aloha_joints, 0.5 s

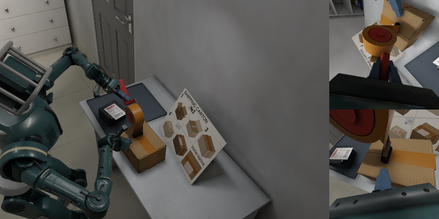R joints 76 38 -89 121 42 -51 47, 462 5 140, 51 56 -66, 74 -67 0, 0. L joints 87 59 -69 131 63 -68 -70, 476 143 299, 70 -36 -62, -27 67 -69, 22. Torso joints 354. Base. Camera 368 -988 1327, 19 69 -70, 98 -22 5
[1.510, 1.036, -1.203, 2.278, 1.106, -1.184, -1.225, 0.20, 1.318, 0.666, -1.551, 2.105, 0.741, -0.891, 0.824, 0.00, 0.354, 0.000, 0.000, 0.000]

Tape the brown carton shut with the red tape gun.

[1.372, 1.336, -1.177, 2.378, 1.119, -0.897, -1.292, 0.00, 1.313, 0.660, -1.560, 2.093, 0.745, -0.894, 0.821, 0.00, 0.354, 0.000, 0.000, 0.000]
